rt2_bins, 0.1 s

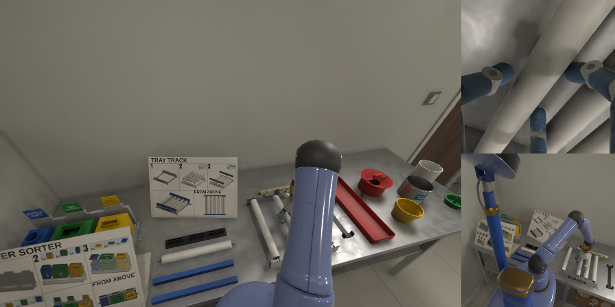R 458 -249 48, 0 0 -100, 0 -100 0, 55, tips 0 -35 146, 31 18 146, -31 18 147. Base. Camera 24 131 827, 77 -18 -61, -23 -97 0

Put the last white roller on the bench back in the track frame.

0 128 128 135 128 128 128 156 128 128 128 128 128 128 128 128 128 128 128 128
